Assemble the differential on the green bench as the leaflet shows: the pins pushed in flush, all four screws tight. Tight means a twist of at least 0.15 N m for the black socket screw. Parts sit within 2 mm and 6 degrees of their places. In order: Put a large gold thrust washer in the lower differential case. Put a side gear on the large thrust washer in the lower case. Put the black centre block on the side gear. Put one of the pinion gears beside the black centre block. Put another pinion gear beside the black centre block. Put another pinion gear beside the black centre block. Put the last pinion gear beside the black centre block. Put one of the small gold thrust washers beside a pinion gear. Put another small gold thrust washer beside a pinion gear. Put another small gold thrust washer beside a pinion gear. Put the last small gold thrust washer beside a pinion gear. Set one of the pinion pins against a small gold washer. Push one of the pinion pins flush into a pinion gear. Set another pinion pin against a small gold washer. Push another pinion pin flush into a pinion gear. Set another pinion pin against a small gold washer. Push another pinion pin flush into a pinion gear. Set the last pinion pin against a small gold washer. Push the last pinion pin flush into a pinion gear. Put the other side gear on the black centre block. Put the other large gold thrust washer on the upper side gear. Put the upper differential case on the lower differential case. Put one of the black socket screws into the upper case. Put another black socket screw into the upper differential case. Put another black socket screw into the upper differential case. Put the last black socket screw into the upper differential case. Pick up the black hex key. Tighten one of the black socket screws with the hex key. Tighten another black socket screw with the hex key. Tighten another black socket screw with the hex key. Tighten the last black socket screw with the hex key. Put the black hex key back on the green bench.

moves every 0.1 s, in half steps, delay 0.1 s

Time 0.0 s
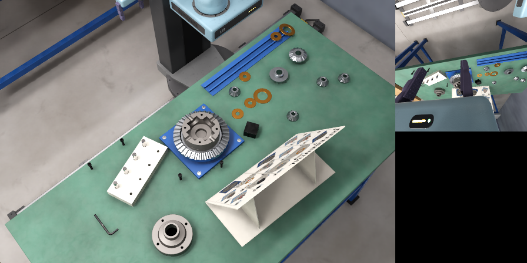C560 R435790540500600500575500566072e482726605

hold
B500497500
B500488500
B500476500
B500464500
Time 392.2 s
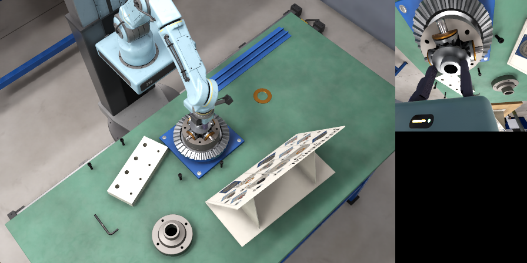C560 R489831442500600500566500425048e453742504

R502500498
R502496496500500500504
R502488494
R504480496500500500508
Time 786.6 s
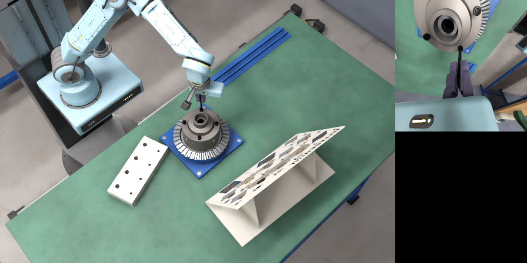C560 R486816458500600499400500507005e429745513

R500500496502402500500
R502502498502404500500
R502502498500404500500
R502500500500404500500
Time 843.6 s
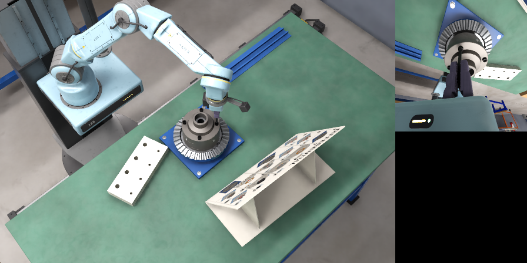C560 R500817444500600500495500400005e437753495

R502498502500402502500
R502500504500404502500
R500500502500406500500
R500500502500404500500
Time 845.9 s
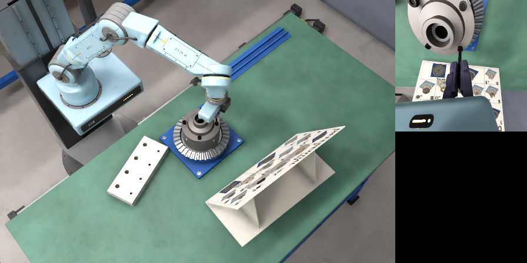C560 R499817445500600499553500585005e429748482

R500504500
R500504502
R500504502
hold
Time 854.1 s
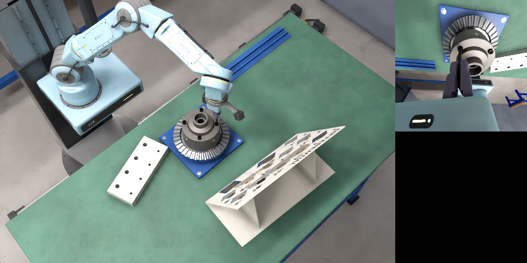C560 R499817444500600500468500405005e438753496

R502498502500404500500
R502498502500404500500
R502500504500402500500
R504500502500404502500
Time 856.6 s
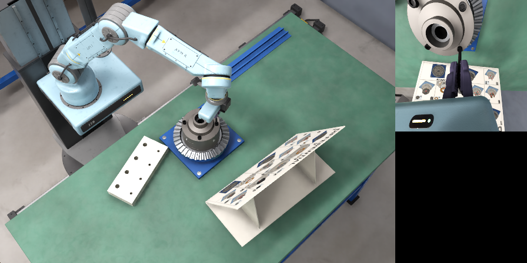C560 R499817445500600500553500585005e429748482

R500504502
R502504500
R500500500
R500500500
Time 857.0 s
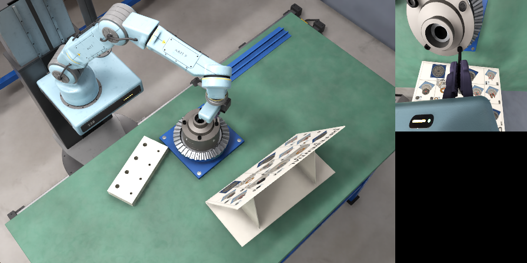C560 R499818445500600500553500585005e429748482

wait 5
R500498500
R500496500
hold
hold
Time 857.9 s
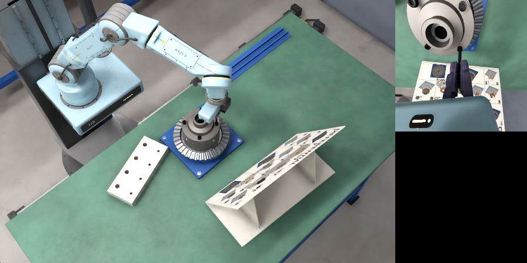C560 R499817445500600500553500585005e429748482

R502500500
R502502500
R500504500
R500506500
R500504500
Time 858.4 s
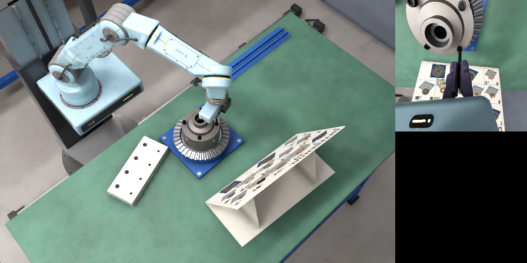C560 R500818445500600500553500585005e429748482

R500500500
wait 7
R500498500
R500496500
hold
hold
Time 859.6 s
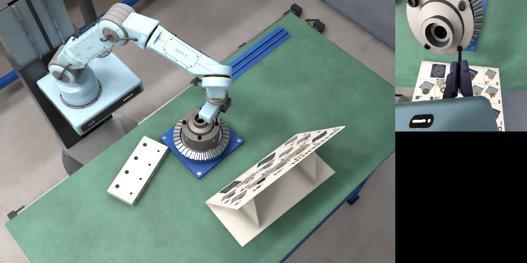C560 R500817445500600500553500585005e429748482

R498502500
hold
R498502498
R500504498
R500504500
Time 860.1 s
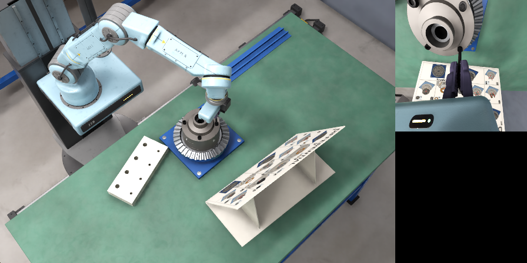C560 R499817445500600500553500585005e429748482

R500500500
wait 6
R500498502
R500496502
hold
R502500498
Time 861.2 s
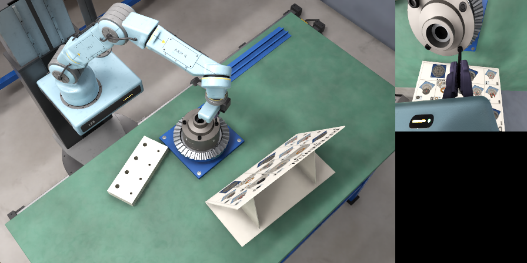C560 R499817445500600500553500585005e429748482

R502502498
R500504498
hold
R500504498
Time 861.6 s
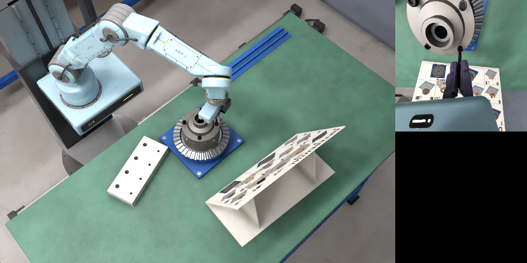C560 R499818445500600500553500585005e429748482

hold
R500504500
R500500500
hold
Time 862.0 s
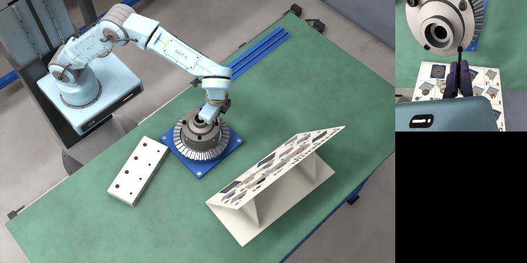C560 R500818445500600500553500585005e429748481

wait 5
R500502500
R500504500500506500500
R502506500500524500500
R502506500498536500500
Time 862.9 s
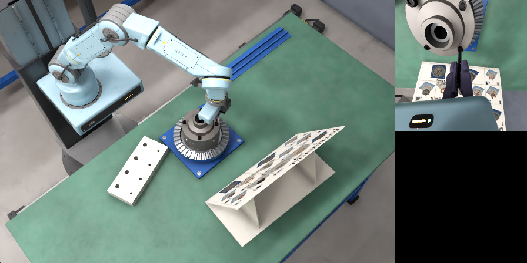C560 R500818445500600500555500584005e429749482

R502504500498540500500
R502504500500542500500
R502504498502540500500
R502504500500540500500
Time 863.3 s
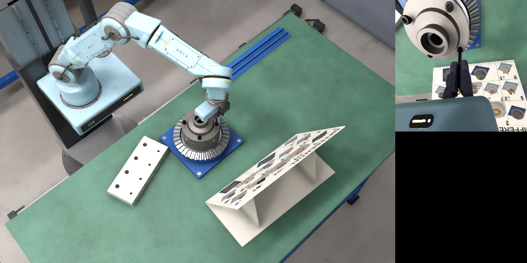C560 R500819445500600499577501564005e431749484

R500504500500540498500
R500504500500540498500
R502504500500542500500
R502504500500546502500
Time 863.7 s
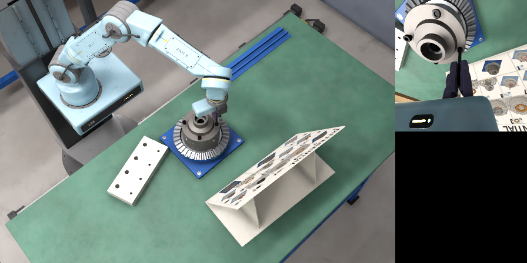C560 R500819445501600500593500537005e431749485

R502504500500554500500
R502504498502562500500
R502504498502566500500
R502504498500564500500
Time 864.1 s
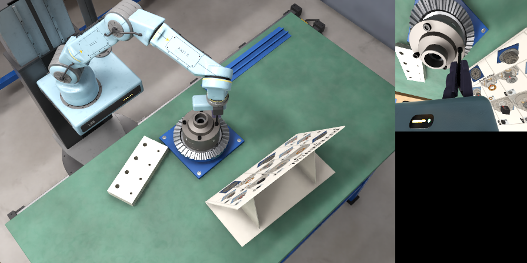C560 R500819444499600500600501491005e434751488

R502504500498566498500
R500504498500568498500
R502504498500566500500
R502504498500566500500
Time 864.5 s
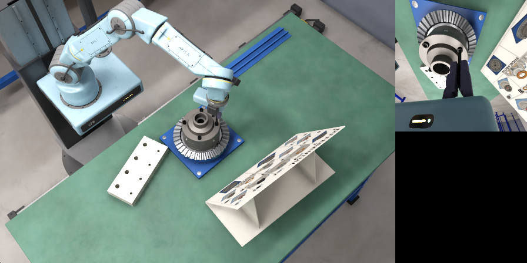C560 R500819444500600500582500443005e435752490

R500504498500566498500
R500504498500568498500
R502504498500568500500
R502504498500566500500
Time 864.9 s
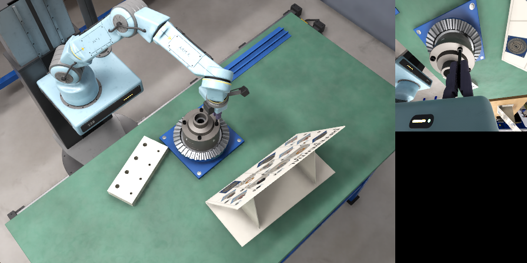C560 R500819444499600500544500410005e437753492

R500504498500566498500
R500504500498566498500
R502504500498566500500
R502504498500566500500
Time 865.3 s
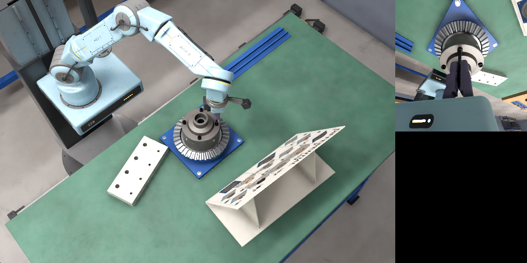C560 R500819444499600500494500400005e438754495

R500504498500566498500
R500504500498568498500
R500504500498568498500
R500504498500566498500
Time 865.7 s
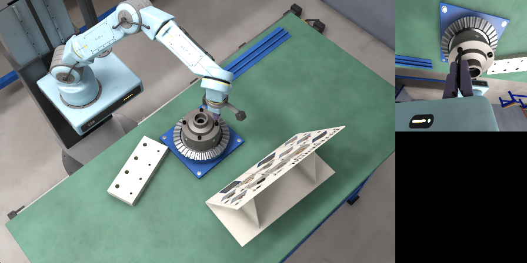C560 R499819444499600500452500412005e439754496

R502504498500566500500
R502504500498566500500
R502504500498568500500
R500504500498566498500
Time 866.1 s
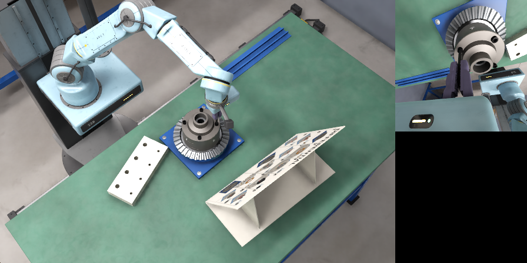C560 R499819444499600500415500447005e441756498

R500504500498566498500
R500504500498568500500
R500504500500566500500
R502504500500568500500
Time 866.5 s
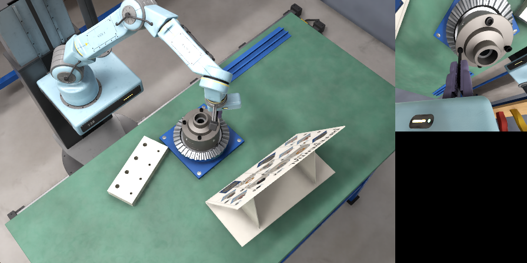C560 R499819444500600500400500502005e442757501

R502504502498568500500
R502504502498566500500
R500504500500566498500
R500504500500566498500
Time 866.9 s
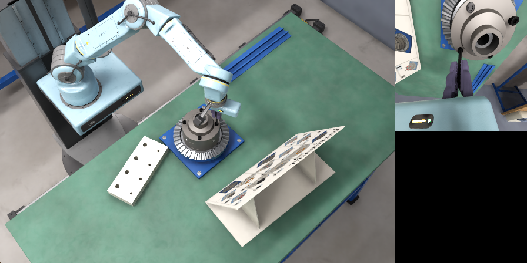C560 R499819444500600500414500551005e443758503

R502504502498566500500
R504504502498564502500
R502504500500554500500
R502504500500542498500
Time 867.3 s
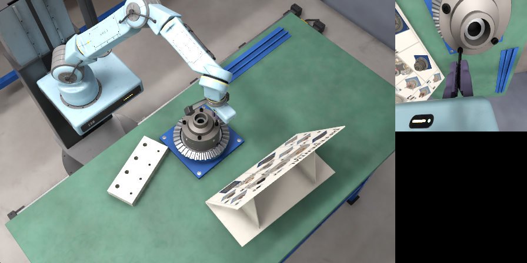C560 R499819445500600500448500585005e444759504

R502504500500524500500
hold
hold
R500498500
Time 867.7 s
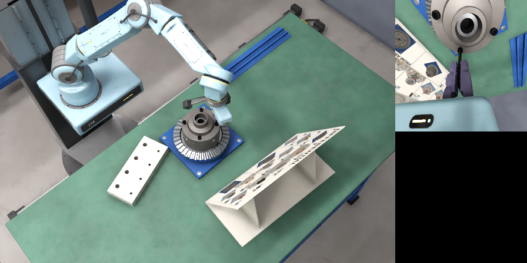C560 R499819445500600500461500592005e445760505

R500494500
R500490500
R500490498
hold
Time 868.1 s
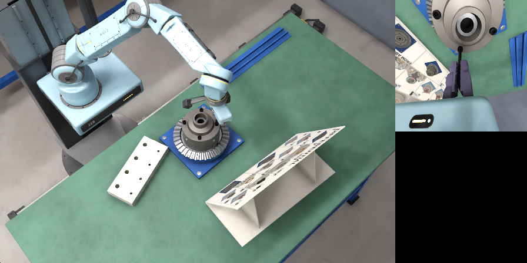C560 R499818445500600500461500592005e444759505

R500500500500498500500
R500500502500486500500
R500500502500470500500
R500498498500448500500
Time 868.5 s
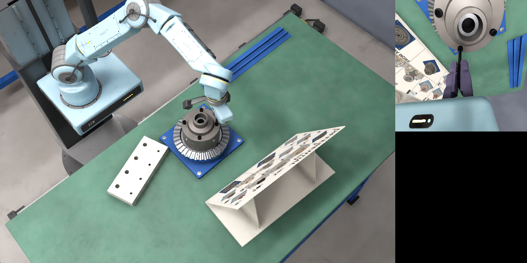C560 R499817445500600500451500587005e444759504

R498498496500428500500
R496500496500416498500
R498500498500408498500
R500500498500404500500
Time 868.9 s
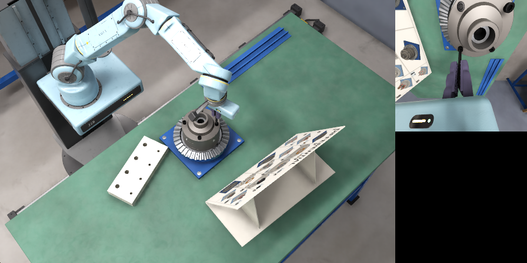C560 R499817444500600500413500550005e442757503

R502500498500404502500
R500500498500404500500
R502500498500404500500
R502500498500404500500
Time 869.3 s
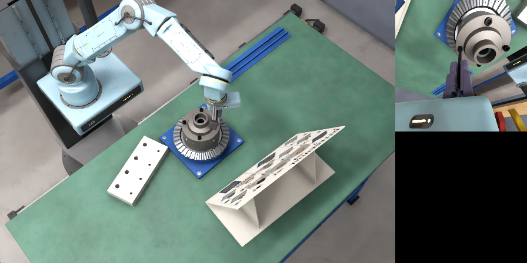C560 R499817444500600500405500470005e440755500

R502500498502402500500
R502500500502404500500
R504500498500404500500
R504500500500404500500
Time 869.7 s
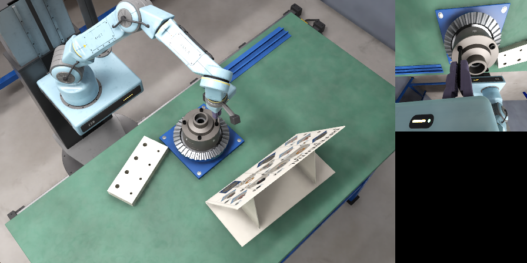C560 R500817443500600500451500413005e439754496

R502500500500404500500
R500500500500404500500
R502500502500402500500
R502500502500404500500
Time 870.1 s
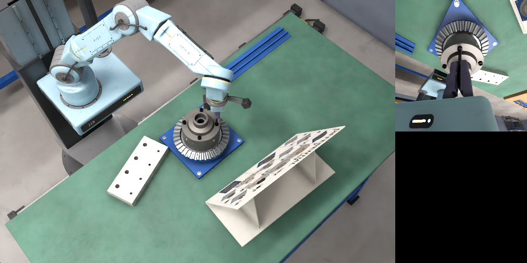C560 R500817444500600500523500403005e436752493

R500500502500404500500
R500500502500404500500
R502498502500402500500
R502500502500402502500
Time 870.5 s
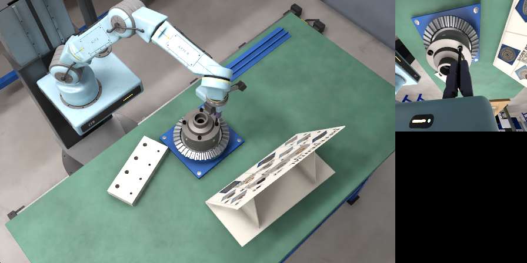C560 R500817444500600500583500444005e434751490

R500500502500404502500
R498500502500404500500
R498500504500404500500
R498500504500404500500
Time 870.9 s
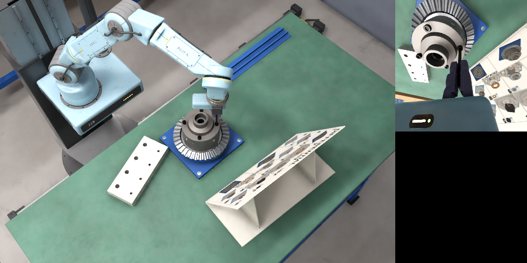C560 R500817445500600500599500514005e432749486

R500500502500404500500
R500500500500412500500
R500500500500422500500
R498498500500442500500
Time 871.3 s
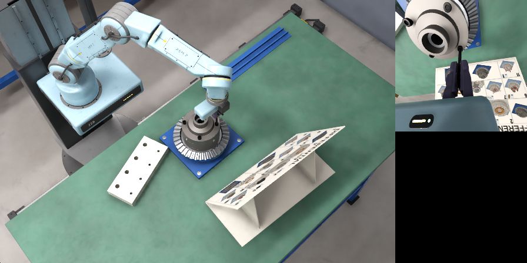C560 R500817445500600500568500573005e430749483

R498500500500460500500
R500500500500480500500
R500500500500494500500
hold
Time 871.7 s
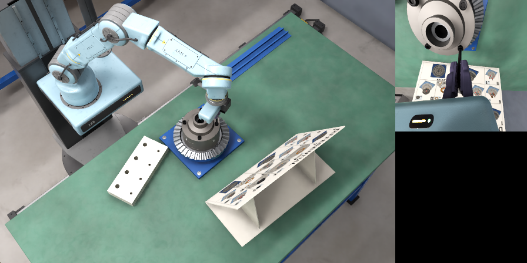C560 R500817445500600500553500585005e429748482

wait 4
R502500500
R502502500
R500504502
R500504502
R500502500
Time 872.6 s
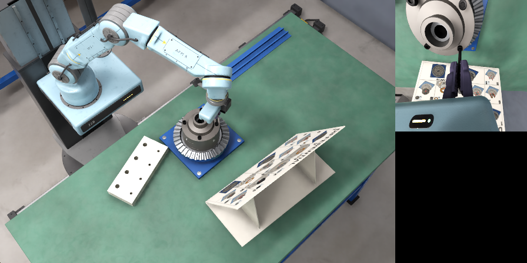C560 R500818445500600500553500585005e429749482

R500504500
R500506500
R500500500
hold
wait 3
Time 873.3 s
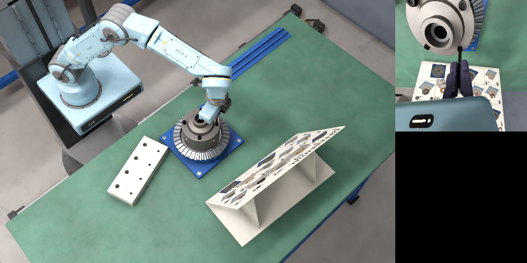C560 R500818445500600500553500585005e429748482

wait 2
R500502500
R500504500500504500500
R500506500500520500500
R500506500500534500500
R500504500500540500500
R500504500500542500500
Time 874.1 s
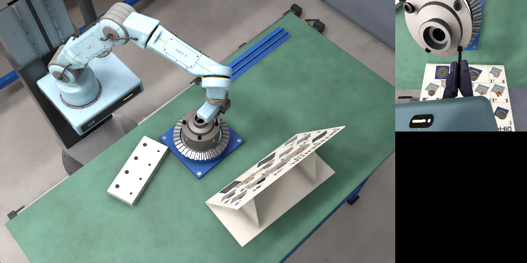C560 R500818445500600500567500574005e430748483

R500504500500542500500
R500506498502542502500
R500504498502542500500
R500504498500540500500
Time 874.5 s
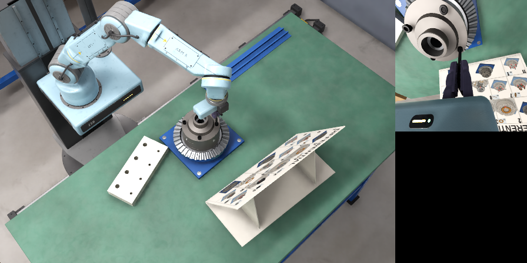C560 R500818445500600500587500549005e431749485

R500500500498540500500
R500502498500544500500
R500504498500554500500
R502504498500560502500
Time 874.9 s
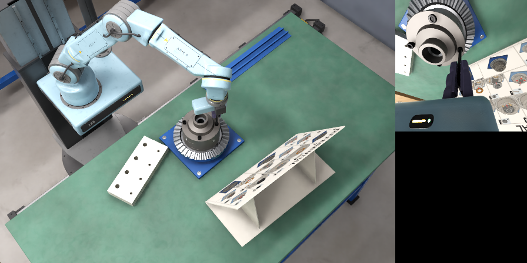C560 R500819445501600500598499518005e432749487

R502504498500564502500
R500504498500566500500
R500502498500566500500
R500502498500566500500
